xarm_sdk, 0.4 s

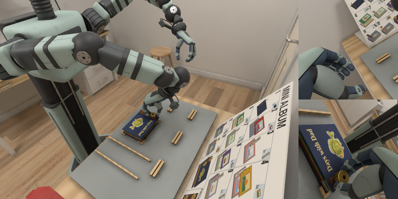R 484 -27 56, -1 0 -100, -99 -16 1, 18, tips 13 23 104, 20 54 105, 5 54 105, -8 34 49. L 534 210 193, -7 -42 -91, -99 16 0, 30, tips 13 -18 104, 18 -61 105, 3 -61 105, -11 -61 102. Base. Camera 709 -464 534, -37 68 -63, 91 42 -8
right.set_servo_cartesian([483.9, -27.2, 55.5, 179.6, -0.1, -80.9])
right.set_gripper_position(187)
right.move_thumb(12.5, 23.4, 104.1)
right.move_index(19.7, 53.9, 105.2)
right.move_middle(5.3, 53.7, 104.8)
right.move_ring(-8.1, 33.7, 48.9)
left.set_servo_cartesian([533.6, 210.1, 193.0, -179.7, -25.1, -99.5])
left.set_gripper_position(317)
left.move_thumb(12.6, -18.0, 104.3)
left.move_index(17.8, -60.5, 105.1)
left.move_middle(3.3, -60.8, 105.1)
left.move_ring(-10.7, -61.1, 102.5)
base.move(0.0, 0.0, 0.0)

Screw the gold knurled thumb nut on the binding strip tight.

right.set_servo_cartesian([483.1, -28.2, 56.1, 179.8, -0.3, -107.1])
right.set_gripper_position(31)
right.move_thumb(13.9, 35.4, 100.6)
right.move_index(18.4, 46.2, 103.1)
right.move_middle(5.1, 48.0, 102.8)
right.move_ring(-8.2, 34.7, 47.2)
left.set_servo_cartesian([533.5, 209.9, 193.0, -179.7, -25.1, -99.5])
left.set_gripper_position(319)
left.move_thumb(12.7, -17.8, 104.3)
left.move_index(17.7, -60.3, 105.1)
left.move_middle(3.3, -60.5, 105.1)
left.move_ring(-11.0, -61.0, 102.4)
base.move(0.0, 0.1, 0.0)
